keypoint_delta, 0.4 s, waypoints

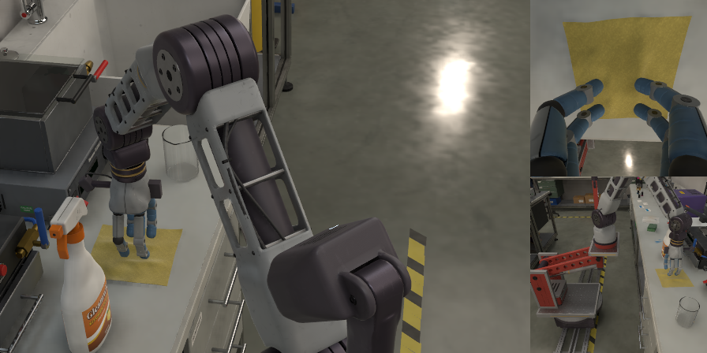R -245 1012 1234, 0 100 0, 10 0 99, 37, tips 18 -26 147, 18 27 147, -18 28 147, -18 -27 147. Camera 1904, -1 58 82, 100 1 0

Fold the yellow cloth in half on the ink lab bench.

R475472458501500513498500485t500508499i500490499m500491499r500510498
